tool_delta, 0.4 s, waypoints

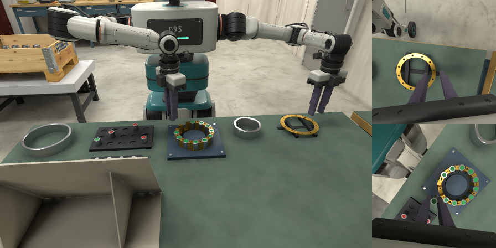R -59 448 756, 0 100 0, 54 0 -84, 21. L 505 477 812, 0 100 0, 95 0 30, 34. Base. Camera 1405, -1 55 84, 100 2 0

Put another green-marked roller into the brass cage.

R543515508499501500479 L500500499501500499500 B499500500
